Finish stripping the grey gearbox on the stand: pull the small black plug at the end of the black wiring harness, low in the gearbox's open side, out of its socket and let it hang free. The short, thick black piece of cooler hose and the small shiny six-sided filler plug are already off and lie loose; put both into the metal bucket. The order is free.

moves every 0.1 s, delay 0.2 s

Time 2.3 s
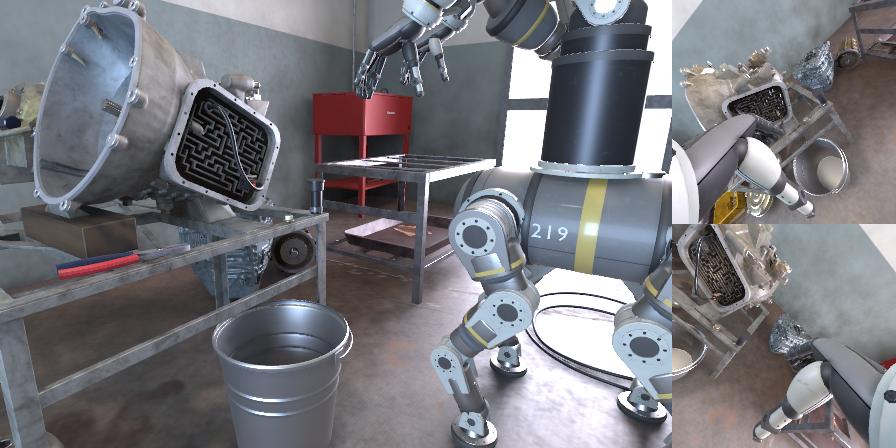C514 R549476490499600498417500556081t513490603i518589604m503590605r489590602l476588586e640463490 L524485430498600501580502440081t513510603i518411604m503411605r489410602l476412586e590416361

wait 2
Li501500500r500509501l500502501
Lm501500500r500536496l502520506
Li502500500m502500500r502554473l505545497
Lr502544457l506552473
Lr502521462l504533460
hold
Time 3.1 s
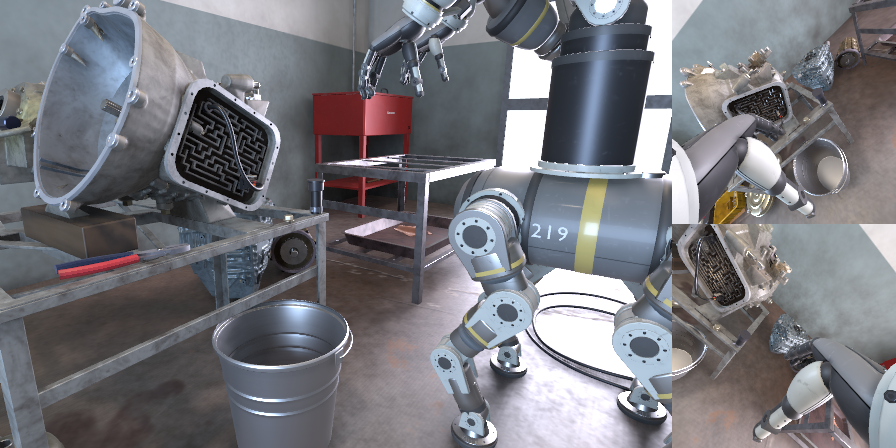C514 R549476490499600498417500556081t513490603i518589604m503590605r489590602l476588586e640463490 L524485430498600501580502440081t513510603i519411604m505411605r490457588l480446589e590416361

Ll500500488
Lr500500498l500500496
L497500505r500500498
L493499513i500501501r500499497l500499498
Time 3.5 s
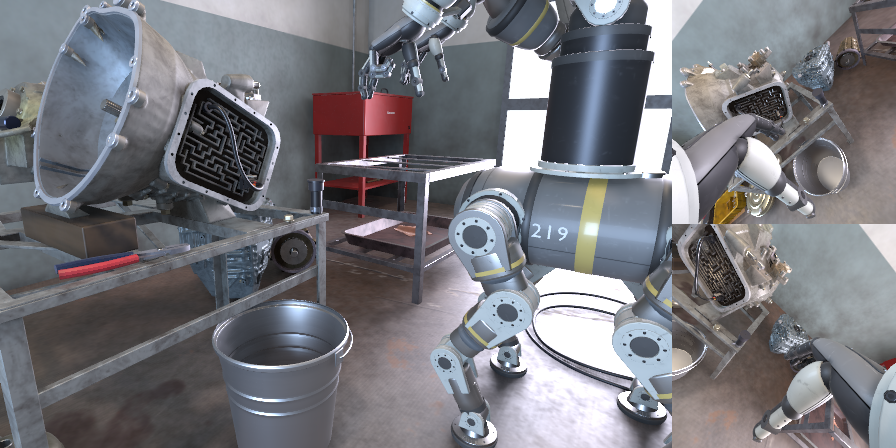C514 R549476490499600498417500556081t513490603i518589604m503590605r489590602l476588586e640463490 L524485430498600501580502440081t513511603i520411604m505411605r491467559l482468552e590416361

L489499523t500498501i500503501m500501500
L484498532t500493502i500506502m500504501r500500498l500499498
L482498537t500497501i500501500m500503500r500500499l501500500
L481499538t500498501i500497500m500500499
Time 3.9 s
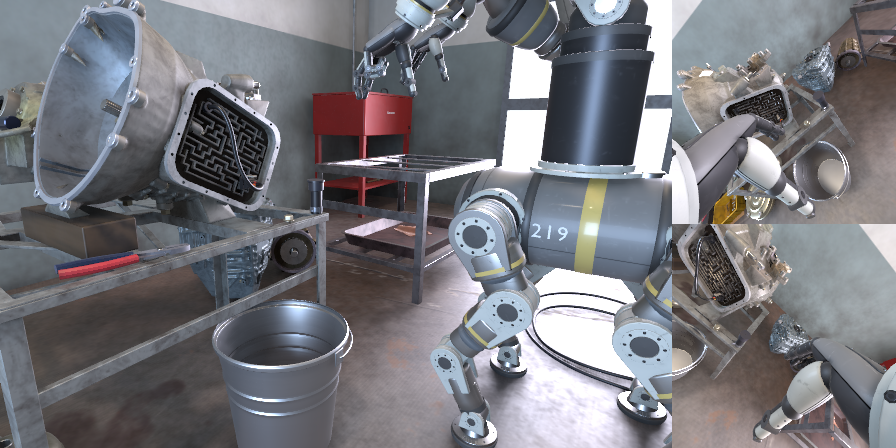C514 R549476490498600498417500556081t513490603i518589604m503590605r489590602l476588586e640463490 L519484440498600501580502440081t513508604i520415606m505412605r491467556l482467550e584427365

L481499538i500498499m500501499
L481498538t500495501i500499500m500501500
L481498537t500499500m500502500
L481498538t500496501i500503501m500503501
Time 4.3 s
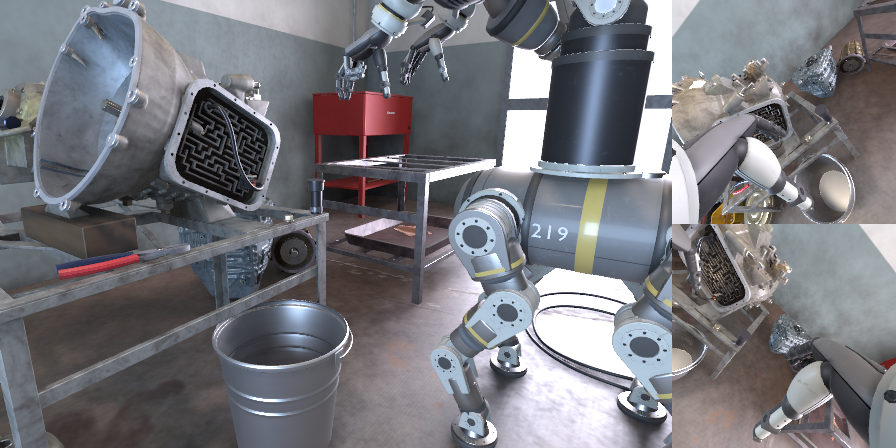C514 R549476490498600499417500556081t513490603i518589604m503590605r489590602l476588586e640463490 L512484454498600501580502440080t513506605i520415605m505413605r492467556l483467550e571445377

L481498539t500491501i500506501m500506500r500499498l500500499
L481498539t500500499i500502499m500503500r500499500l499500500
L480498537t500501500i500499500m500501500l500500501
L480497537t500495500i500501500m500504500r500500499l500500499
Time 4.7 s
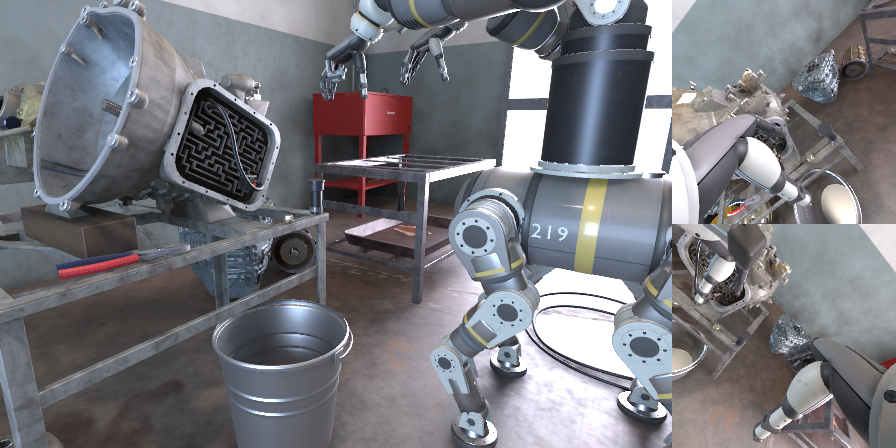C514 R549476490498600499417500556081t513490603i518589604m503590605r489590602l476588586e640463490 L503483472498600501580502440068t513499606i520419606m505418605r492466555l482467549e559457394

L481497537t500501499i500501499m500501500r500500501l501500500
L482498537t500498500i500501500m500502500r500501500
L485498532t500490500i500505501m500507500r500500499l500500499
L489498525t500502499i500501500m501500500r500500501l500500501
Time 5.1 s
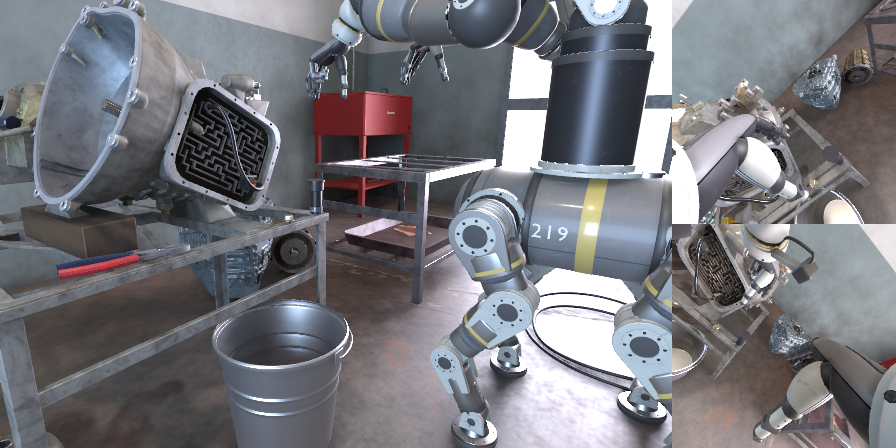C514 R549476490498600499417500556081t513490603i518589604m503590605r489590602l476588586e640463490 L493482490498600501580502440068t513499605i520419606m505420605r492466555l482467550e548463411

L493499514t500496500i500503500m500503500r500499500l500501500
L497500505t500507499i500498499m500496500r500500501l500500501
hold
hold
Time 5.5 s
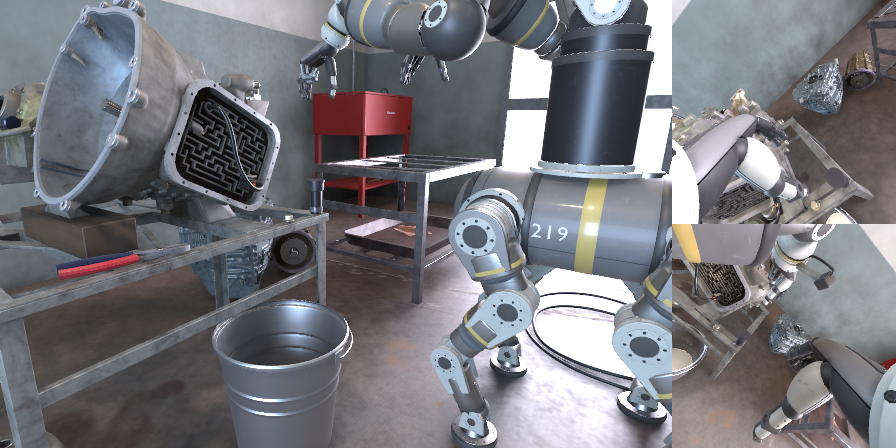C514 R549476490499600498417500556081t513490603i518589604m503590605r489590602l476588586e640463490 L490481497498600501580502440062t513496605i520422606m506423605r492466555l482468550e545464419

hold
R500502500e498504506 L500503499
R501508499499500499500e495511515 L501511499499500499500e502508500
R501516500e496515513 L501519499e503516502
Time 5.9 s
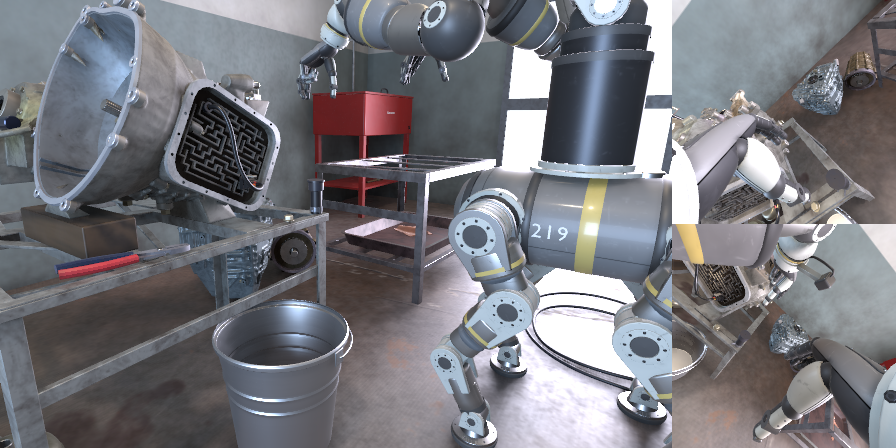C514 R549476490499600498417500556081t513490603i518589604m503590605r489590602l476588586e640463491 L490482497498600501580502440068t513500605i520420606m505420605r492466556l482467550e545465418

R500521500499500499500e500516505 L501523500500500499500e504523503
R500524499e502516502 L501526499500500499500e505525503
R500526500500500500500e504515502 L500527499e505524502
R501523500e503514502 L500523500e503523502
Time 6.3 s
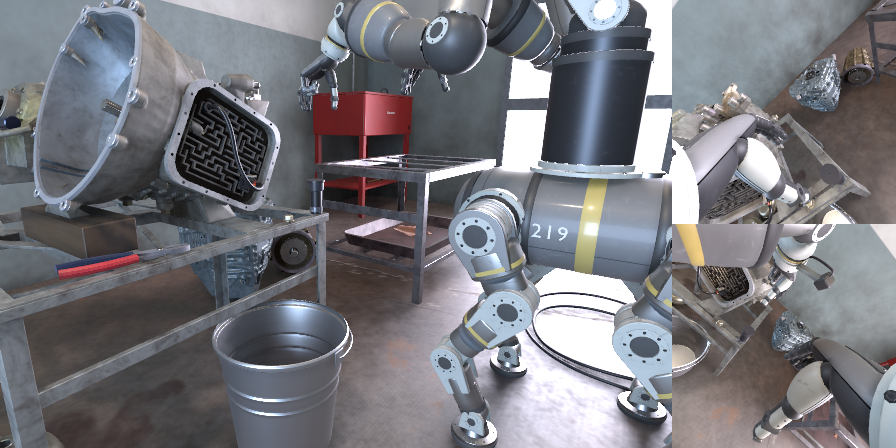C514 R549484489500600497417502556081t513490603i518589604m503590605r489590602l476588586e640470494 L491491497500600500580500440068t513500605i520420606m505420605r492466556l482467550e547474419

R501521500500500500500e502514502 L500521500500500500500e502522502
R500521500e502514502 L500520500e502522502
R500520500e502513501 L500519500e502521502
R500519500e502513501 L500518500e503521502
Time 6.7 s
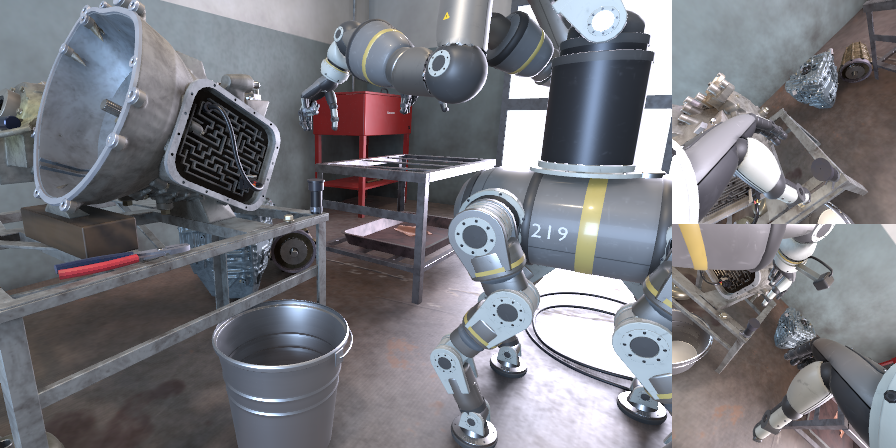C514 R550494489501600497417503556081t513490603i518589604m503590605r489590602l476588586e641476495 L491502497501600500580499440068t513500605i520420606m505420605r492466556l482467550e548484420

R500518500e501513501 L500517500e503521503
R500518500e501513502 L500518500e503520502
R499518500e502513502 L499518501500500501500e503519502
R499518500501500501500e502512502 L499517501e504518503
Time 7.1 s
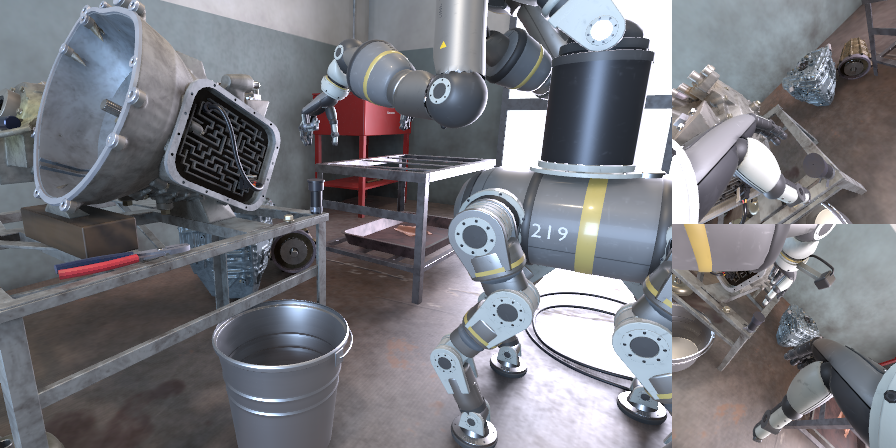C514 R550504489501600497417502556081t513490603i518589604m503590605r489590602l476588586e642482496 L491511497501600500580499440068t513500605i520420606m505420605r492466556l482467550e549493421

R499518501e502512503 L499516501501500501500e504518503
R499516501501500501500e501513502 L499513501e504518504
R499511501e501511501 L499509501501500501500e503517505
R499505501501500501500 L498503501e503510505
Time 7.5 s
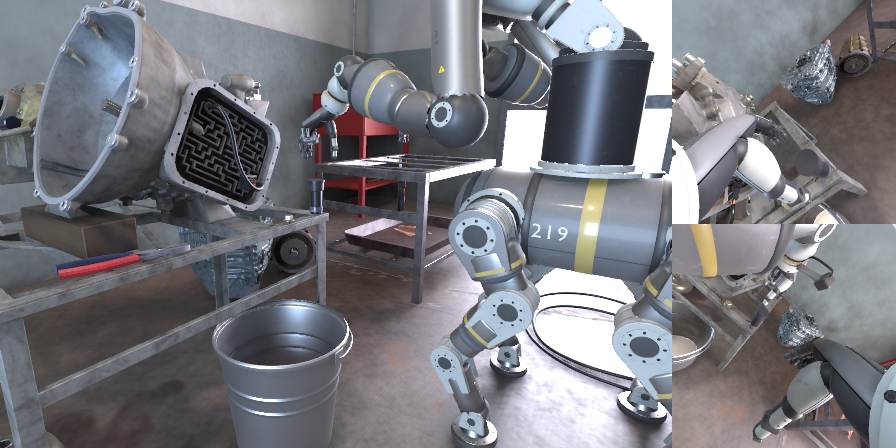C514 R549512489499600498417501556081t513490603i518589604m503590605r489590602l476588586e643488497 L490519497499600501580501440068t513500605i520420606m505420605r492466556l482467550e551501423

hold
L500499500
L501501500
hold
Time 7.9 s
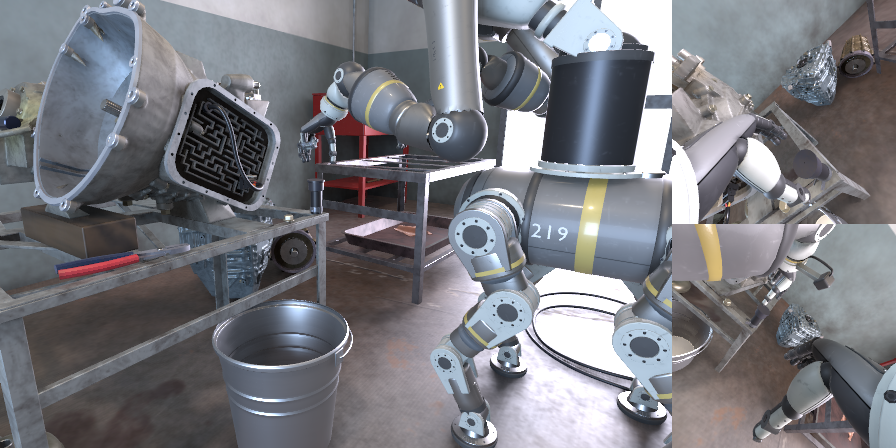C514 R549513490498600499417499556081t513490603i518589604m503590605r489590602l476588586e643489497 L490519497498600501580502440068t513500605i520420606m505420605r492466556l482467550e551504424

hold
L499504501i500501500
L498508502t500499500i501500500m500501500
L497512502t500498500i501500500
L497516502t500493501i500502501m500504500r500500499l500500499
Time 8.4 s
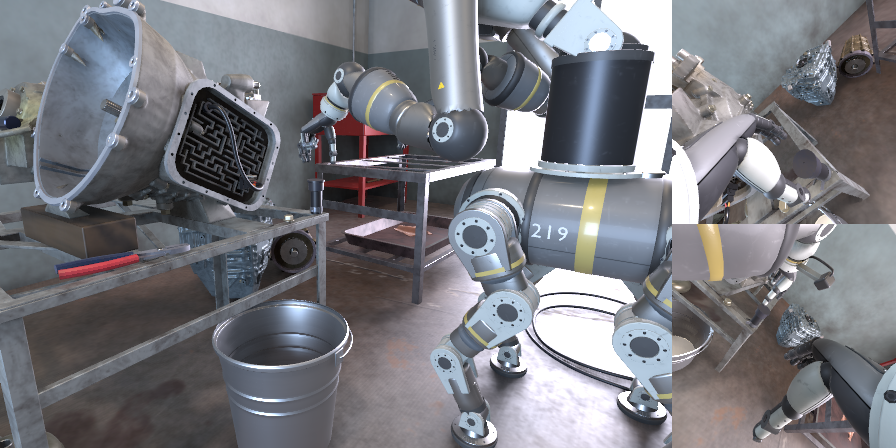C514 R549513490499600499417499556081t513490603i518589604m503590605r489590602l476588586e643489497 L490520498499600501580502440068t513501605i520421606m505420605r492466556l482467550e552504424

L498518502t500499500i500502500m500502500r499500500l501500500
L498519502t500496500m500502500r500500499
L499519501t500503499i500497499r500500501
L500518500t500499500i500500499m500502500
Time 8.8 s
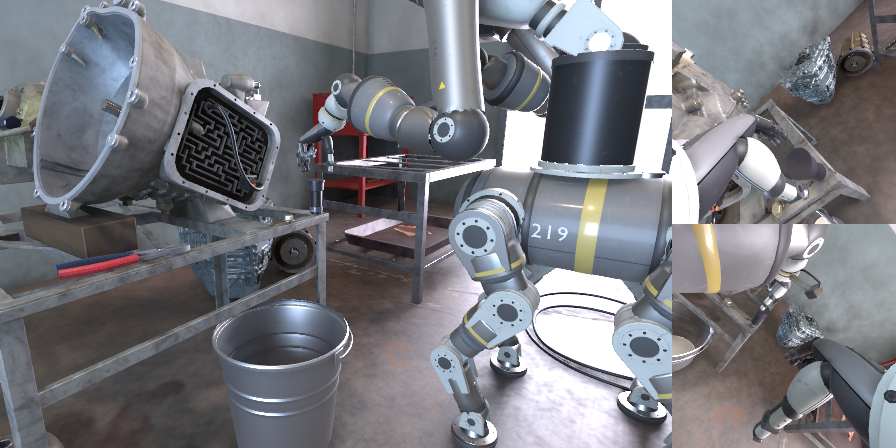C514 R549513490499600499417499556081t513490603i518589604m503590605r489590602l476588586e643489497 L488528499499600501580502440062t513497605i520423606m505423605r491466555l482467550e552504424

L500515500i500504500
L500512500t500492500i499504500m500504499r500500499l500500499
L500507499t500501500i500501500m500501500r500500499l499500500
Lt500501500i500501500
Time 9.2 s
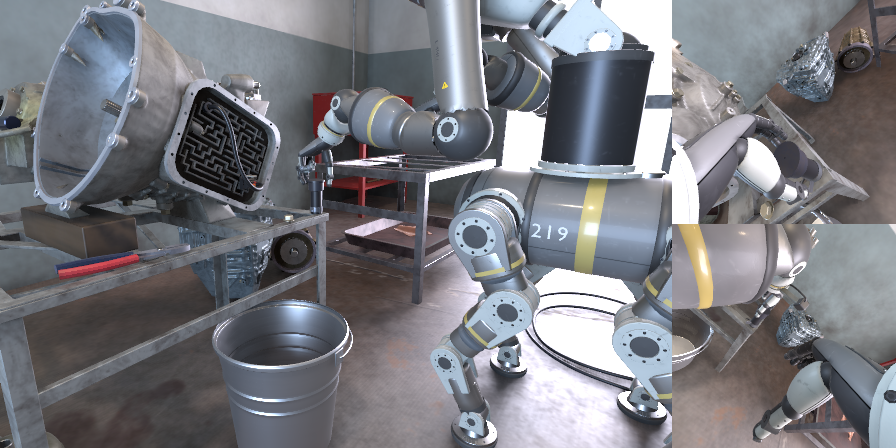C514 R549513490499600499417500556081t513490603i518589604m503590605r489590602l476588586e643489497 L488535499499600501580502440058t513495605i520425605m505426605r492466556l483467550e554503424

hold
Ll501500500
Li500501500m500501500l501500500
Lt500497500i500504500m500505500
Li500505500
Li500505500m500505500
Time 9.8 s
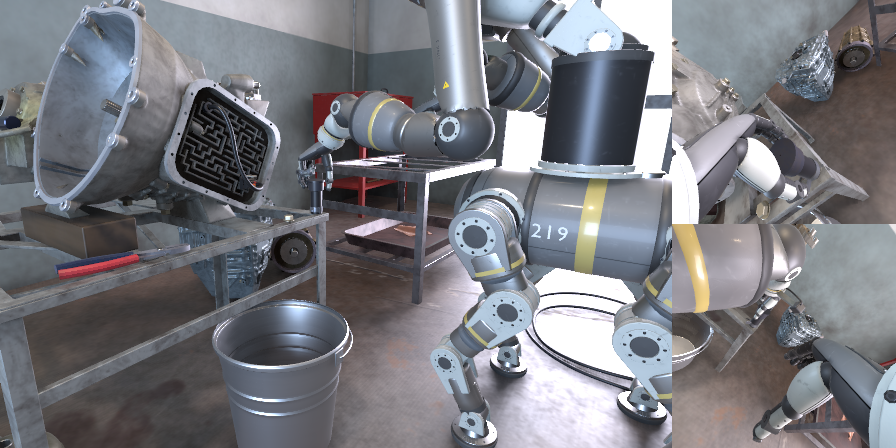C514 R549513490499600499417500556081t513490603i518589604m503590605r489590602l476588586e643489497 L488535499499600501580502440057t513496605i520426605m505426605r492466555l482467550e554503423

Lt500497500i500505500m500505500
Lt500497500i500505500m500505500
Lt500497500i500505500m500505500
Lt500497500i500505500m500505500
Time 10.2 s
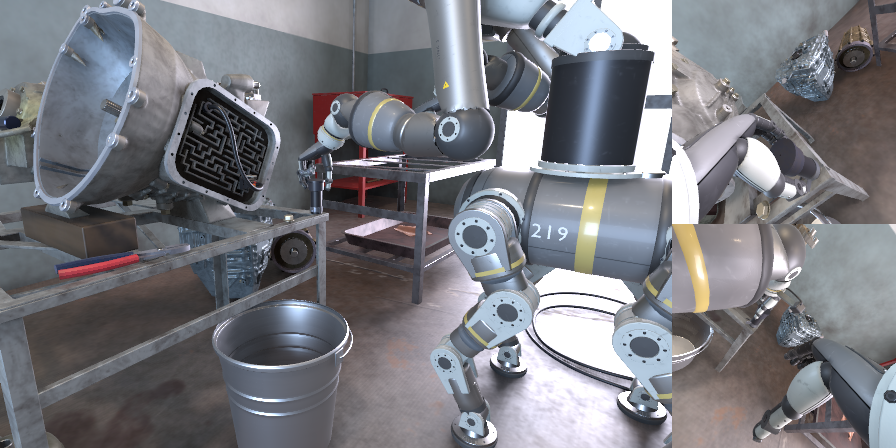C514 R549513490499600499417500556081t513490603i518589604m503590605r489590602l476588586e643489497 L488535499499600501580502440046t513492605i520433605m505434605r492466555l482467550e554503423

Lt500496500i500505500m500505500
Lt500496500i500505500m500505500
Lt500496500i500505500m500505500
Lt500500499i500503500m500501500
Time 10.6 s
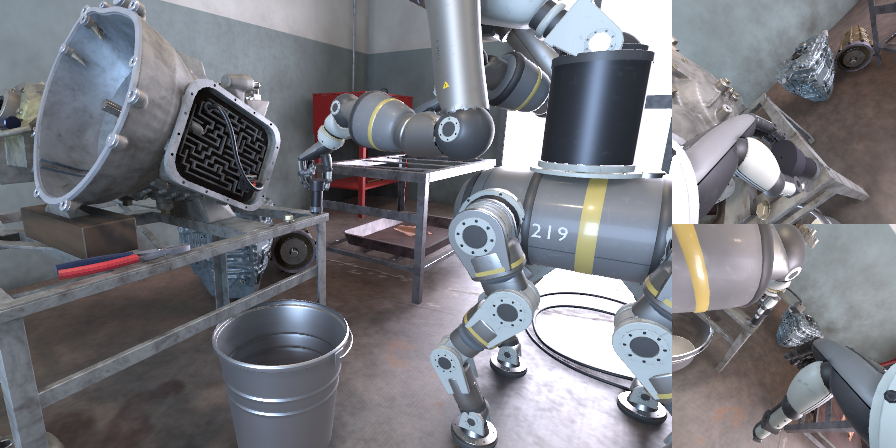C514 R549513490499600499417500556081t513490603i518589604m503590605r489590602l476588586e643489497 L488535499499600501580502440038t513488605i520438605m505439605r492466555l482467550e554503423

Lt500493499m500502499
Lt501485498i499505499m500505498r500500498l500500498
Lt501479496i499508498m500508497
Lt501481497m500509497r500500497l501500498
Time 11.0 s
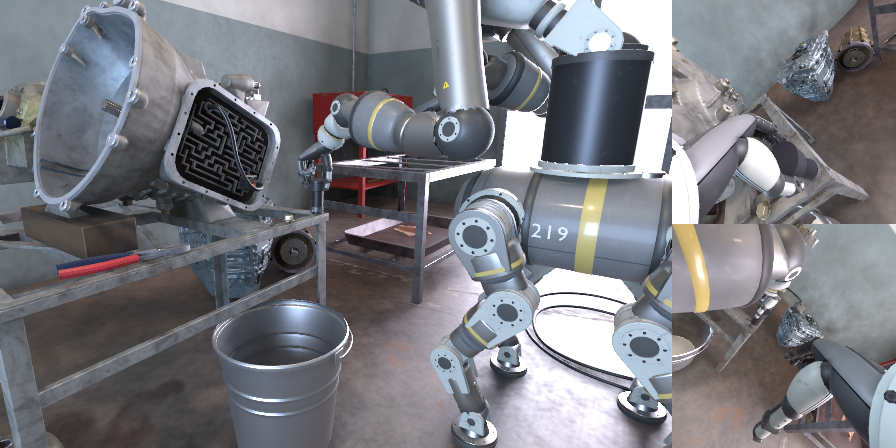C514 R549513490499600499417500556081t513490603i518589604m503590605r489590602l476588586e643489497 L488535499499600501580502440036t513488604i520440606m505440605r492466555l482467550e554503423

Lt501481496i499511497m500511497l501500498
Lr500500498
Lr500500498l500500498
L500499500
